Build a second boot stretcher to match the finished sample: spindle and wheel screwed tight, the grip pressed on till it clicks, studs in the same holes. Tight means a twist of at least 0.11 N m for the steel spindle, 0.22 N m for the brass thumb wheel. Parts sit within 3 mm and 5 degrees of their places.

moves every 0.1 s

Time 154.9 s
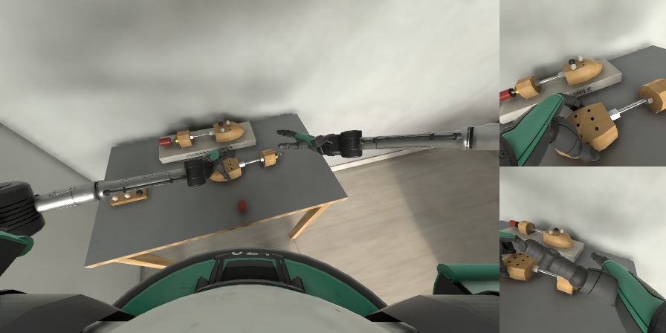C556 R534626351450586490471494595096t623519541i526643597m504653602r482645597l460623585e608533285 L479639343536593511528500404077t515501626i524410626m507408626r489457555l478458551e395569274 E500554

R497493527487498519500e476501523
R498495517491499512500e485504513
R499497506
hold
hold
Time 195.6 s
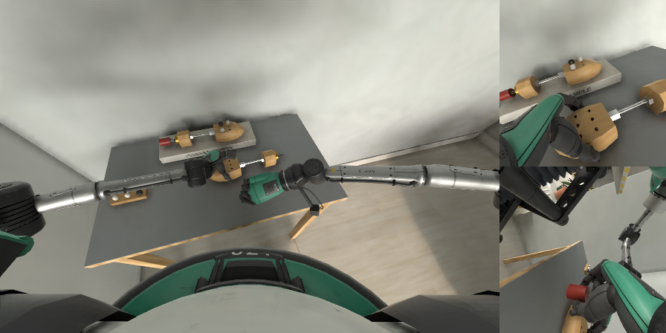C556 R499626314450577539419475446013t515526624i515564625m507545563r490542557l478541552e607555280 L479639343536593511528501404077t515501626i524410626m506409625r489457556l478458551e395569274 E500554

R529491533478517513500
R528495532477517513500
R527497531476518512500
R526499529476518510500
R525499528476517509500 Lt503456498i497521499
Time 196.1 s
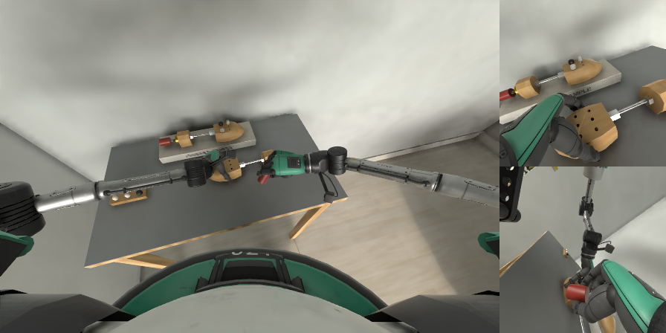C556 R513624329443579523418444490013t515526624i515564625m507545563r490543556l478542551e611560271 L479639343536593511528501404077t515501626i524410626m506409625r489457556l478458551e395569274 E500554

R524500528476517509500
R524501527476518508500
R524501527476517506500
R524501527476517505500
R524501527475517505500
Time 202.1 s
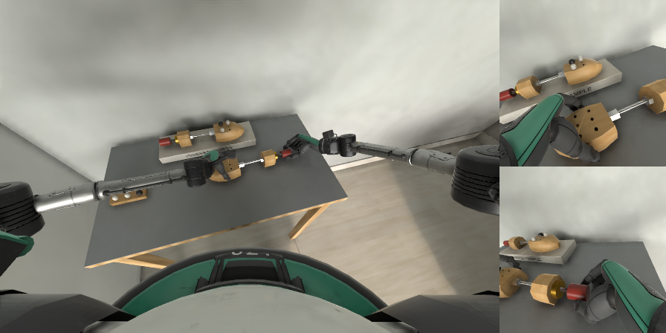C556 R538641363428567481474499596010t514528624i515564625m507545562r490543556l478541551e598560286 L478639343536593511528501404077t515501626i524410626m506409625r489457556l478458551e395569274 E500554

hold
hold
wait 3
R497499500
R498499500
R500499500
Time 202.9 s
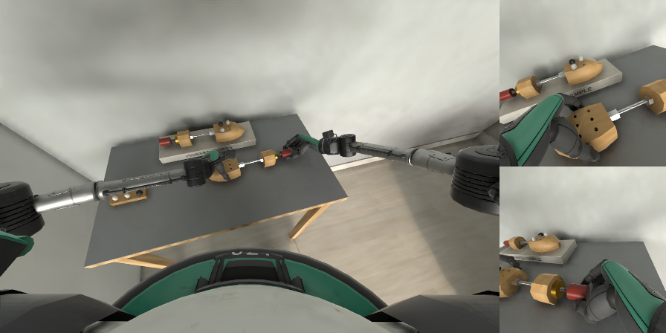C556 R538641363428567481474499596011t514528624i515564625m507545562r490543556l478541551e598560286 L478639343536593511528501404077t514501626i524410626m506409625r489457556l478458551e395569274 E500554

R501499501
R502499501
R503499502
hold
R503498501
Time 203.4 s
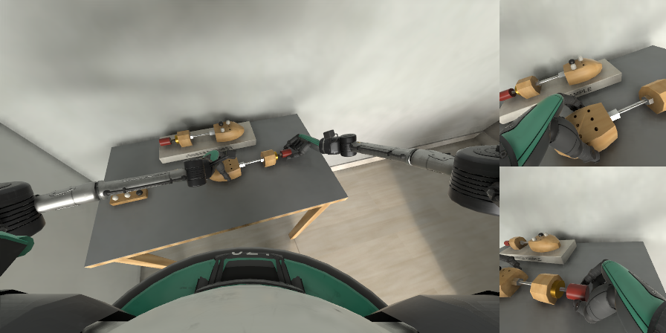C556 R539641364428567481473499596011t515528624i515564625m507545562r490543556l478541551e597560286 L479639343536593511528501404077t515501626i524410626m506409625r489457555l478458551e395569274 E500554

hold
hold
R502499501
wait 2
Rt503521493i503478492 L500501500t501478501i499511500m500510499
R501499500t501500500i500499500 L500500500t499500500i500501500m500501500
Rt500499500i500501500 Lt500501500i500499500m500499500
Rt500499500i500502500 Lt500501500i500499500m500499500
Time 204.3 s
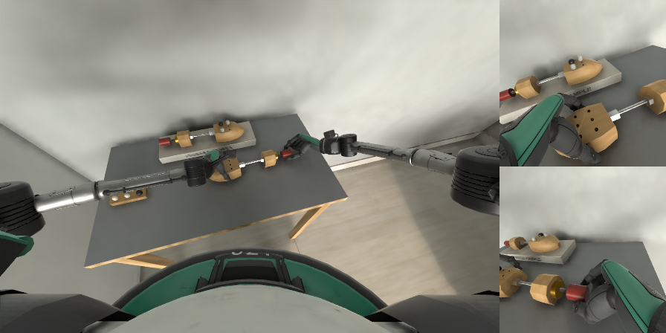C556 R539640363428567481473499596015t515525624i515566626m507545562r490543556l478541551e598560286 L479639343536593511528500404081t515504625i524408626m506407625r489457555l478458551e395569274 E500554

Rt500500499i500502500 Lt500501500i500498500m500498500
Rt500499500i500502500 Lt500501500i500498500m500498500
Rt501493500i501508500m500499504r500498503l500500502 Lt500505499i500487499m500487500r500502504l501502503
Rt501486500i501513500m500499506r500497504l500499503 Lt501507498l500501503
Rt500489500i500511500r500498507l501498506 Lt501507498r500502508l501502506
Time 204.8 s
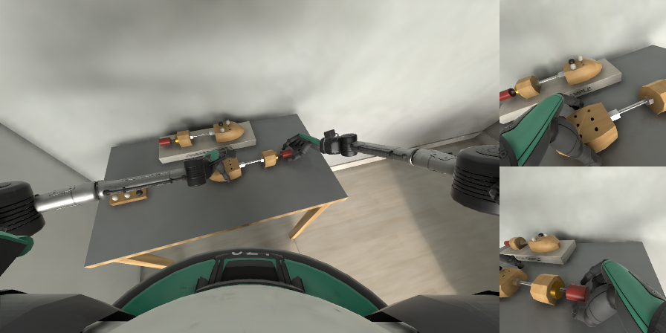C556 R539640363428567481473499596029t515516624i516577626m507544567r490541559l478541553e598560286 L479639343536593511528500404096t515510624i524395625m507395626r490459559l478459553e395569274 E500554

Rt500494500m499500506 L500500500t500504499r500501507l500501503
Rm499500506r500500504l500500503 Lr501501506
Rr500500502l500500502 Lr500500506l500500502
Rm500500503r500500502 L501500500r500500506e502511491
Rt500501500r500500502l501500502 Le504521482
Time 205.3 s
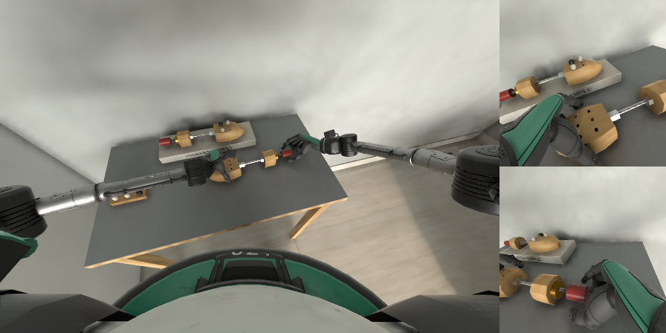C556 R539640363428567481473499596034t515513624i515580626m506544574r490540565l478539558e598560286 L479639343536593511528500404096t515513623i524395625m507393625r490460569l478460558e395570273 E500554

R500500500 L501501499r500500502l501500502e507526476
Rl501500501 L501502499e509527475
Lr500499499e512527474
L501502499500501500500e515527473
L502502499r500500499l500501500e519527472
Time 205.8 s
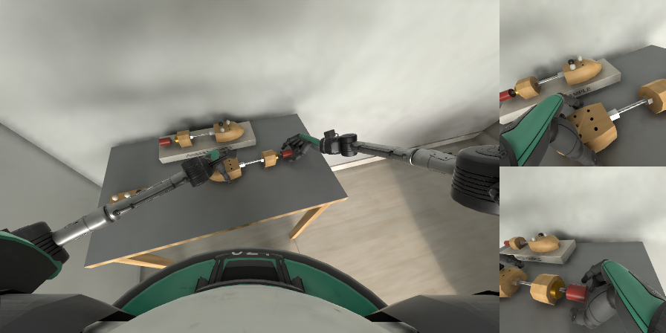C556 R539640363428567481473499596033t515513624i515580626m506544574r490540566l479539559e598560286 L479638343536593511528500404096t515513623i524395625m507393625r490459569l479460559e400583260 E500554

L502502498r500500499e522527472
Le526526471
L503502498r500500498e530524471
Le535522472
L503503498r500501498e539521472
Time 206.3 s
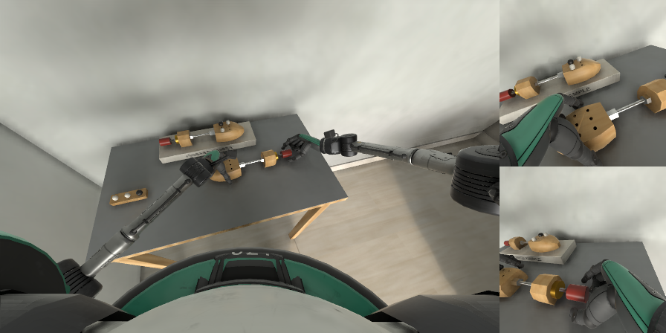C556 R539640363428567481473499596033t515513624i515580626m506544574r490540566l479539559e598560286 L478638343536593511529501404096t515513623i524395625m507393625r490459568l479461559e414596246 E500554

L503503498499501500500r500501498e543519473
Lr500501497e539514478
hold
hold
L502503499
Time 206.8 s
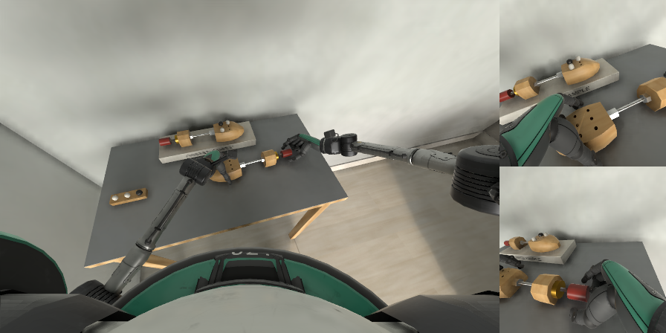C556 R539640363428567481473499596033t515513624i515580626m506544574r490540566l479539559e598560286 L478638343535593511528500404096t515513623i524395625m507393625r490460566l479461559e427601238 E500554

Lr500501499
hold
R504496501 L502496499
R510490503 L503486499
R516481505 L502472500501501500500
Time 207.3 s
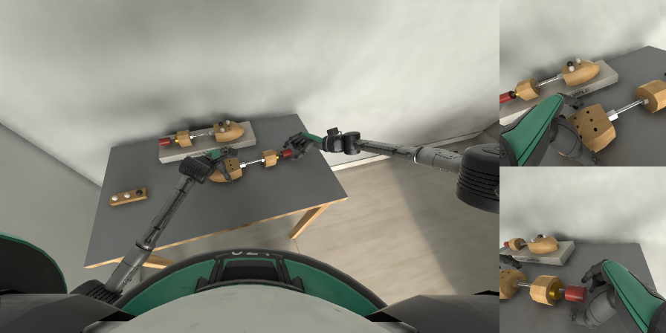C556 R542638364428567481473499596033t515513624i515580626m506544574r490540566l479539559e599558285 L479635342536593510528500404096t515513623i524395625m507393625r490460565l479461559e427601238 E500554

R520474506 L500462500501502501500r500500501
R514468504 L486465496501505503500r500499501
R502461501 L466478491501507505500
R493460498 L450491485502509506500
R493464497 L443498483502511507500
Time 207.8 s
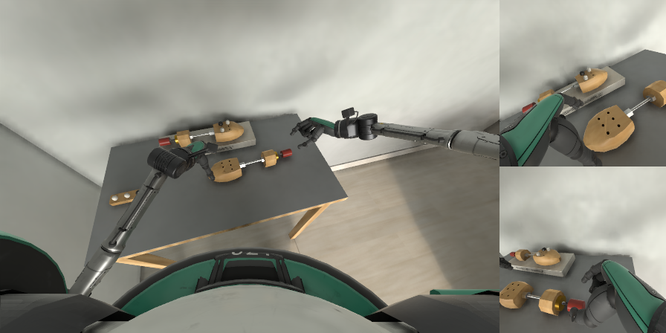C556 R545620365428567481473499596033t515513624i515580626m506544574r490540566l479539559e606547283 L463623338529595510517505402096t515512623i524395625m507393625r490460566l479461559e416598236 E500554

R495476498 L442500482502512508500
R498489500 L443500483501513508500
R500498500 L443500483501513508500
L443499483501513508500
L443498483500514508500
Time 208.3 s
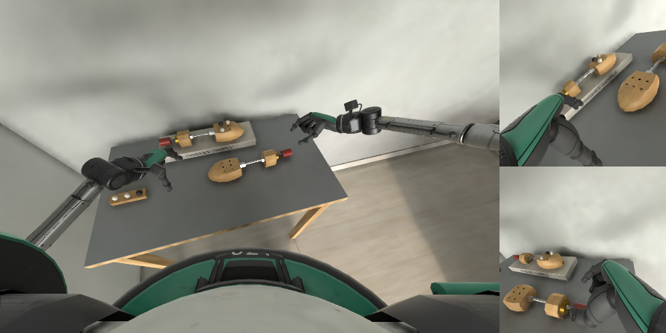C556 R544615365428567481473499596033t515513624i515580626m506544574r490540566l479539559e608543282 L433624329517598507493509401096t515512623i524395625m507393625r490460566l479461559e391579224 E500554

L443498483500514508500
L443498483500513507500
L443498483499512507500e483462484
L446498484499511506500e492474485
L448498485499509505500e497483486
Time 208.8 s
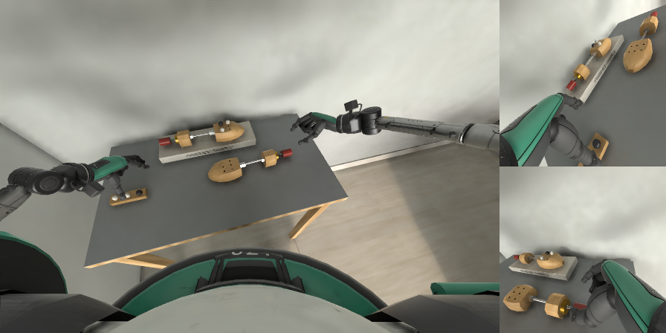C556 R544615365428567481473499596033t515513624i515580626m506544574r490540566l479539559e608543282 L403623320505600505470506405096t515512623i524395625m507393625r490460566l479461559e379558215 E500554

L458503488499507504500
R500500500 L471513491499505503500
L484513495499503502500
L494507498
L499502499500500501500
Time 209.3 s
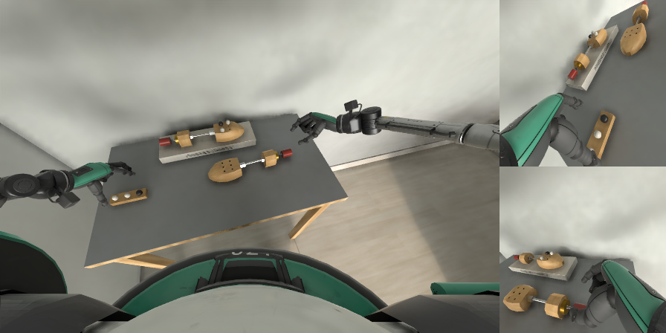C556 R544615365428567481473499596033t515513624i515580626m506544574r490540566l479539559e608543282 L392627317502600504464504407096t515512623i524395625m507393625r490460566l479461559e379556213 E500554

hold
hold
Li499499499m500502500
Li497499499m499521499
Li494498499m498544485
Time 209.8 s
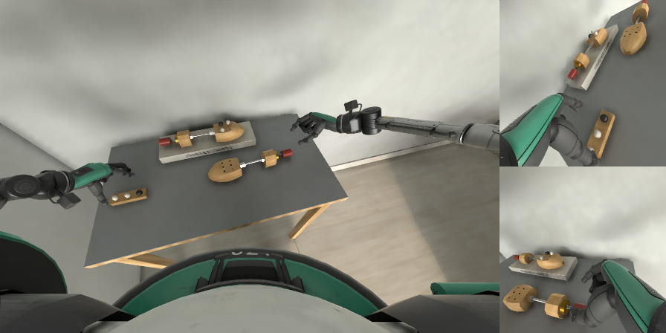C556 R544615365428567481473499596033t515513624i515580626m506544574r490540566l479539559e608543283 L392627316501600504464504407095t515512623i522398625m506406625r490460566l479461559e379556213 E500554

Li493497498m499555462
Lm501541456
Lm501518469
Li499499500
Lm500501494
